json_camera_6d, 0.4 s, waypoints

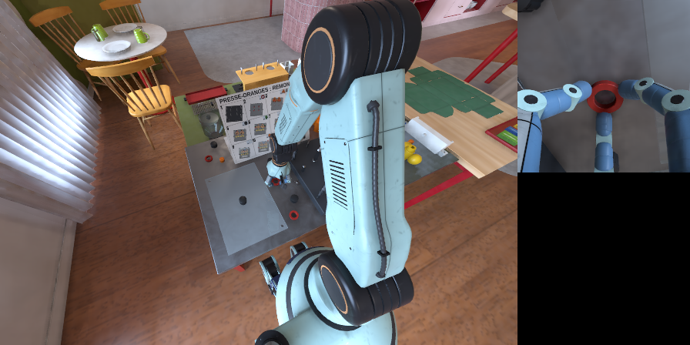R 79 36 774, 0 53 85, -93 -32 20, 32, tips 0 -23 146, 21 13 146, -21 12 146. Base. Camera 1489, 0 -53 -85
{"arm": {"position": [0.079, 0.036, 0.774], "rotation": [-0.376, 0.785, -0.493, -0.927, -0.317, 0.201], "gripper": 0.032, "thumb": [0.000, -0.023, 0.146], "index": [0.021, 0.013, 0.146], "middle": [-0.021, 0.012, 0.146]}, "base": [0.000, 0.000, 0.000]}

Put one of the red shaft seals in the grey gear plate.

{"arm": {"position": [0.080, 0.027, 0.757], "rotation": [-0.376, 0.785, -0.493, -0.927, -0.317, 0.202], "gripper": 0.017, "thumb": [0.000, -0.013, 0.142], "index": [0.010, 0.006, 0.141], "middle": [-0.010, 0.005, 0.141]}, "base": [0.000, 0.000, 0.000]}
